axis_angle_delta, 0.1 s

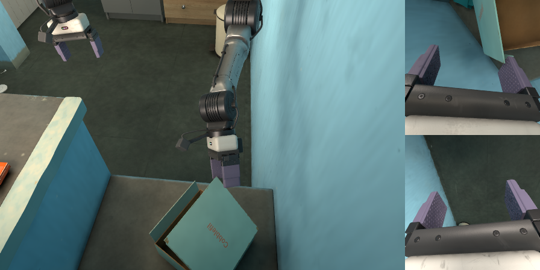R 436 -82 377, 6 18 -98, 45 -88 -13, 94. L 557 453 271, 60 44 -66, -46 -49 -74, 94. Base. Camera 877 566 863, -54 -30 -78, -48 88 0

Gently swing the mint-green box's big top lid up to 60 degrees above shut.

right position: 0.0 0.0 0.0
left position: 0.2 2.1 2.0; rotation: -0.41 0.12 0.90 3.3
base: 0.0 0.0 0.0
